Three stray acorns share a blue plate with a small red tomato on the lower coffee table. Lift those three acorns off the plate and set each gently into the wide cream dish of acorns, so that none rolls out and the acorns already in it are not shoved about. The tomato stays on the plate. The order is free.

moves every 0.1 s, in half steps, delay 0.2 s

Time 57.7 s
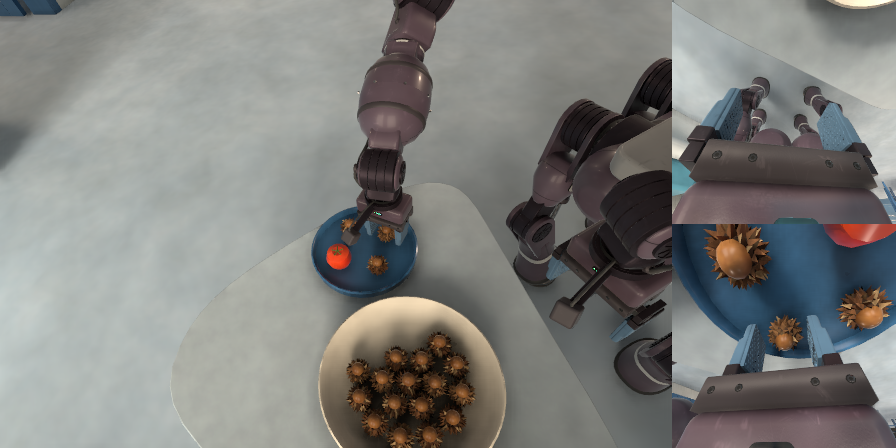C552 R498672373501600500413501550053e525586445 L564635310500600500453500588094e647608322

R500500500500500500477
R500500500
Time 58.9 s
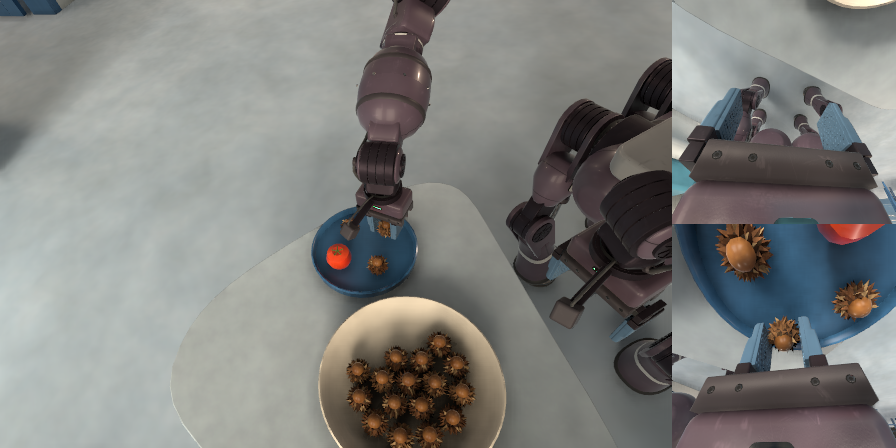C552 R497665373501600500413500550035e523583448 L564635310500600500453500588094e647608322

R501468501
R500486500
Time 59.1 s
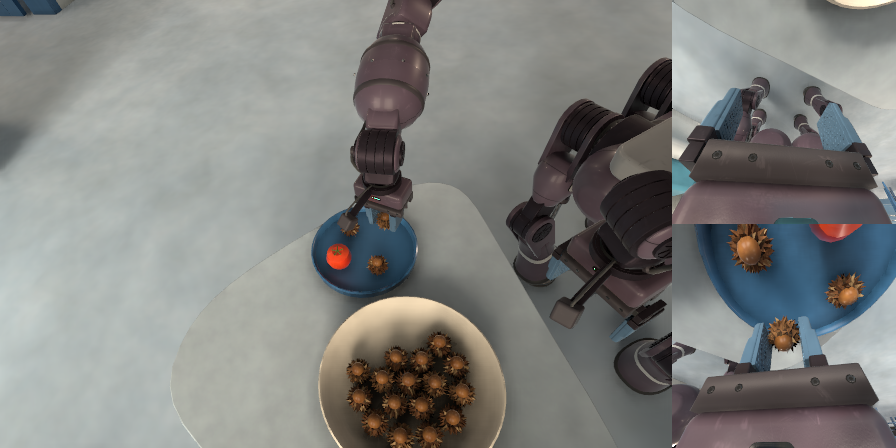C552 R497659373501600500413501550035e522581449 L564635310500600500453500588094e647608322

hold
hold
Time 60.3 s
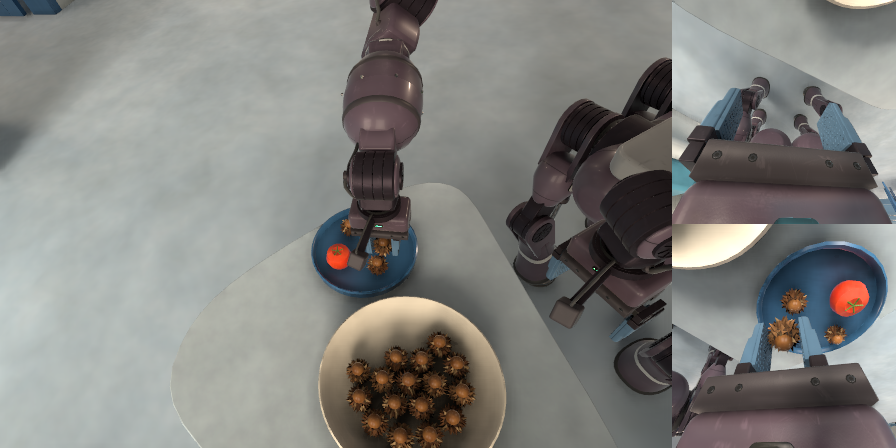C552 R495655348501600500401501516035e513583428 L564635310500600500453500588094e647607322

R489500397500470500500
R491510401500470500500
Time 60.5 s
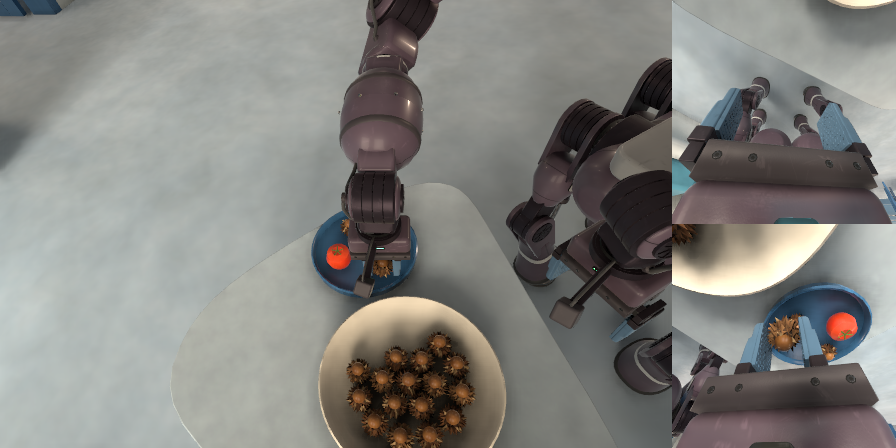C552 R494655337501600500400501504035e511584418 L564635310500600500453500588094e647607322

R492524411499472501500
R495540441499480501500
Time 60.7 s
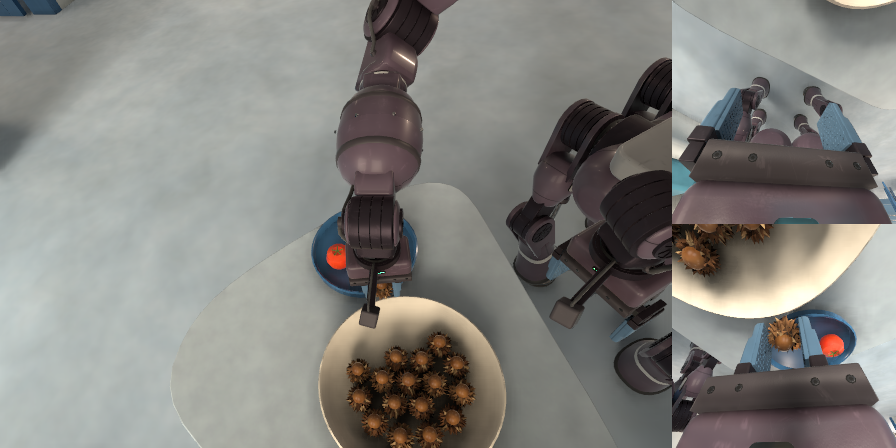C552 R493655327501600500400501493035e510584407 L564635310500600500453500588094e647607322

R497550470
R498550493
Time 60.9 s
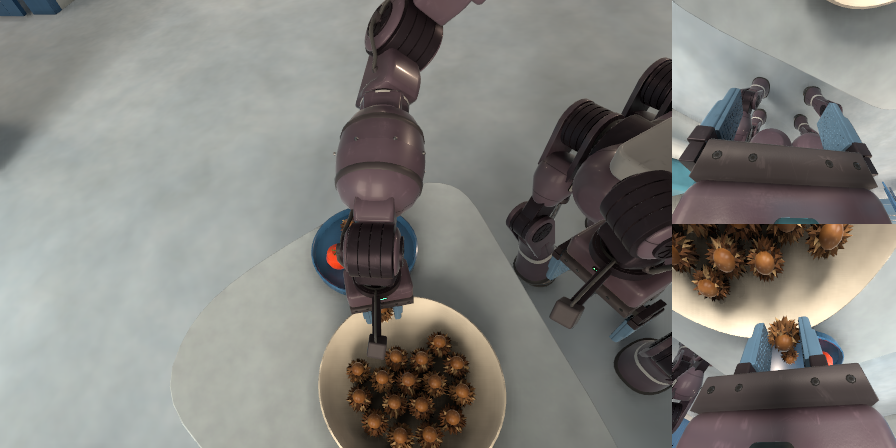C552 R492659319501600500401501485035e511584399 L564635310500600500453500588094e647607322

R500540497
R500530500
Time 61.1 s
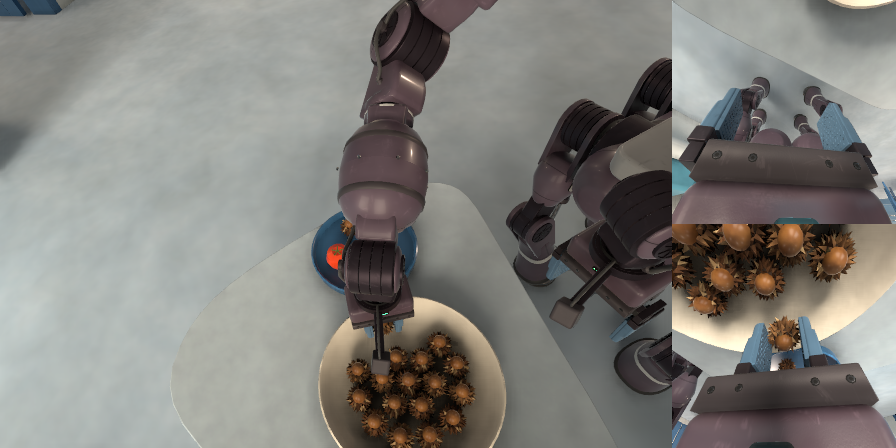C552 R492665318500600500401501484035e513585395 L564635310501600500453500588094e647607322

R501524501
R500516503
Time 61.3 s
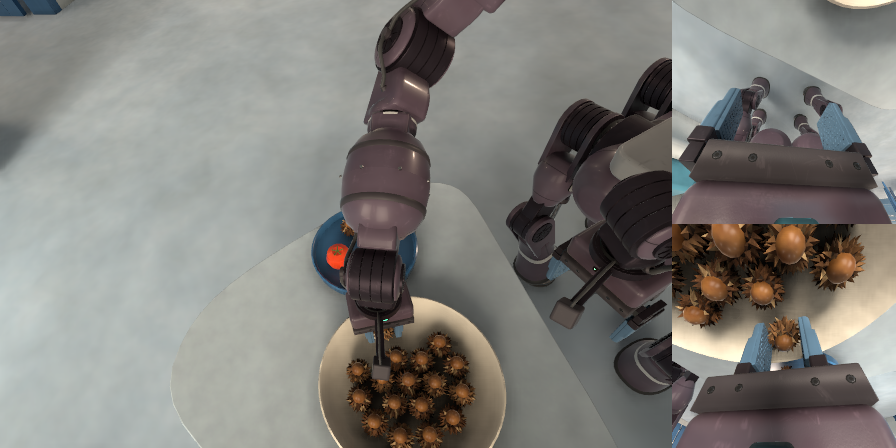C552 R492668318500600500401500485035e514586394 L564635310500600500453500588094e647607322

R500510500500500500514
R500504500500500500508
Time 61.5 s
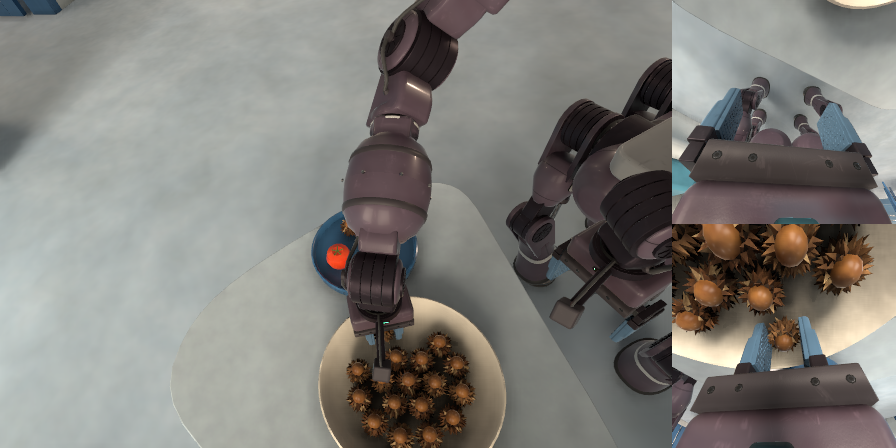C552 R492670318500600500401500485035e515587393 L564635310500600500453500588094e647607322

hold
hold
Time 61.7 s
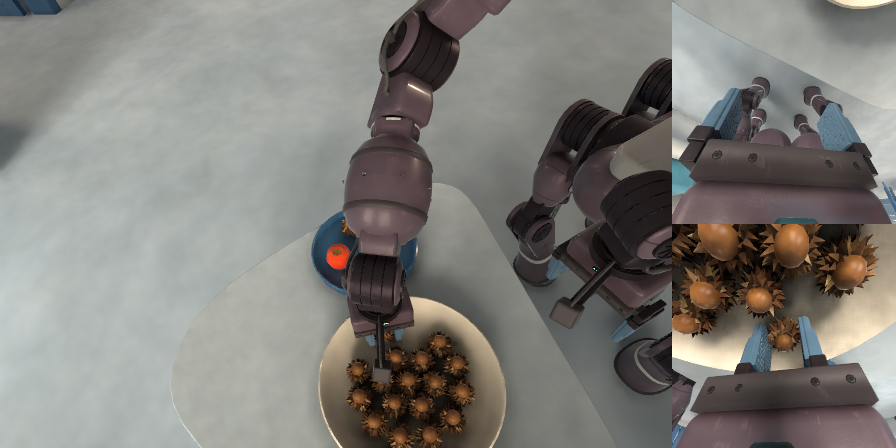C552 R492670318500600500401500485035e515587393 L564635310500600500453500588094e647607322

hold
hold
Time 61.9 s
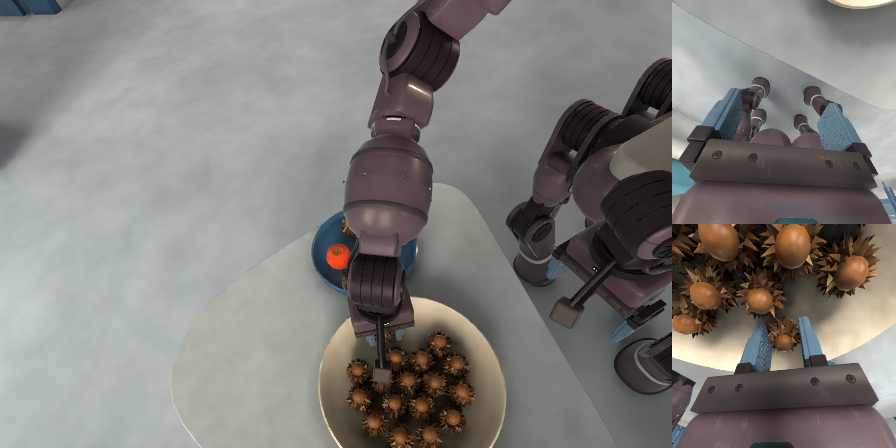C552 R492670318500600500401500485045e515587393 L564635310500600500453500588094e647607322

hold
hold
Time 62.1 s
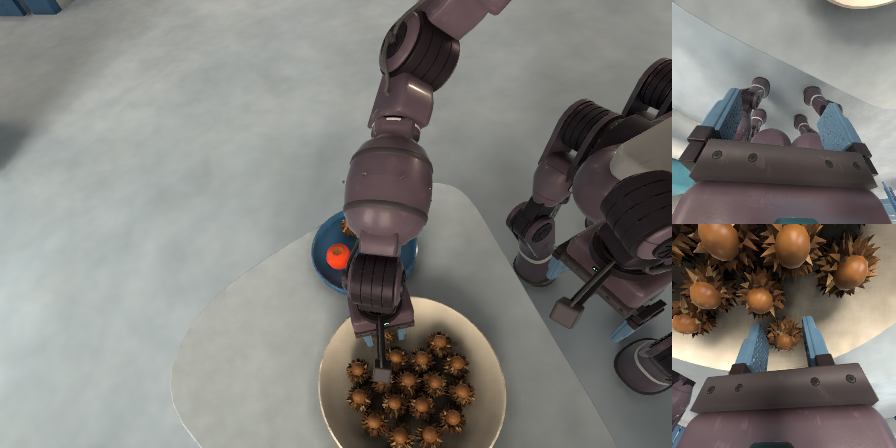C552 R492670318500600500401500485043e515587393 L564635310500600500453500588094e647607322

R500484500
R499464501
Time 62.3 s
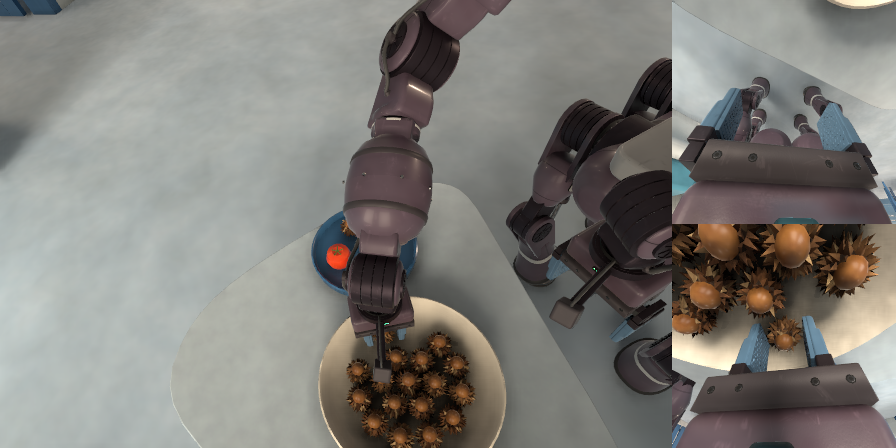C552 R492670318500600500401500485043e515587393 L564635310500600500453500588094e647607322

R495442512500504500500
R494436530500508500510e470480554
